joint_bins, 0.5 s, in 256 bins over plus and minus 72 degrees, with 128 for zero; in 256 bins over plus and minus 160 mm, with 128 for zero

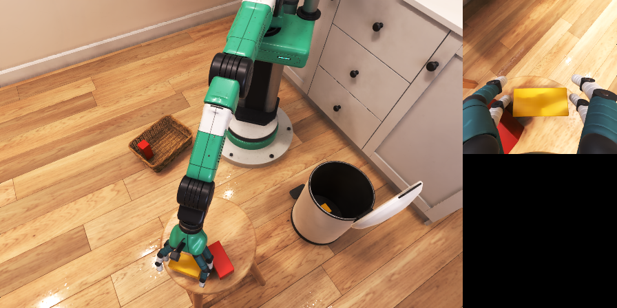R joints 1 85 33 -2 29 94, 871 -25 496, 55 -3 -84, -7 -100 0, 104, tips 18 -60 147, 18 60 147, -18 60 147, -18 -60 147. Torso joints 531. Camera 980 121 1300, -52 -12 -84, -26 97 2

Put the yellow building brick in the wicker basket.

128 128 128 128 128 128 83 128 149 127 128 97 124 128 97 124 128 159 124 128
